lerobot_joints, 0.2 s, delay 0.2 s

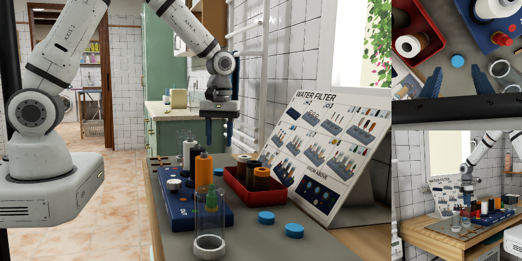R joints -12 23 112 0 45 -59, 528 103 120, -1 0 -100, -95 32 1, 49. Torso joints 455. Base. Camera 422 -761 309, 4 98 -18, 100 -4 0
{"j1.pos": -12.4, "j2.pos": 23.2, "j3.pos": 111.8, "j4.pos": 0.0, "j5.pos": 45.5, "j6.pos": -58.9, "grip.pos": 44, "t1.pos": 455.0, "forward.pos": 0.0, "left.pos": 0.0, "turn_left.pos": 0.0}

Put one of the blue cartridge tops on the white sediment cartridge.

{"j1.pos": -14.2, "j2.pos": 30.1, "j3.pos": 112.9, "j4.pos": 0.4, "j5.pos": 37.2, "j6.pos": -63.0, "grip.pos": 44, "t1.pos": 455.1, "forward.pos": 0.0, "left.pos": 0.0, "turn_left.pos": 0.0}
